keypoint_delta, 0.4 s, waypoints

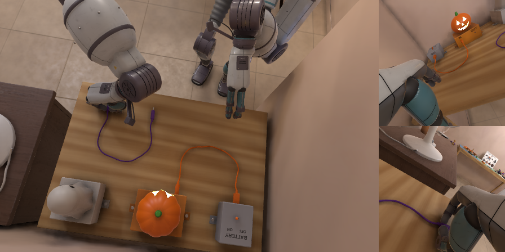R -204 795 310, -5 100 1, -97 -5 24, 0, tips 24 44 132, 27 69 135, 9 53 85. L 194 730 343, 1 99 -16, -6 17 98, 119, tips 21 14 152, 30 -130 154, 6 -130 154. Base. Camera 793, 8 95 30, 100 -9 0

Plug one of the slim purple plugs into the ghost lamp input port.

R499488499505500500496500500t501512495i502488494m500500496 L500500500 B500500500
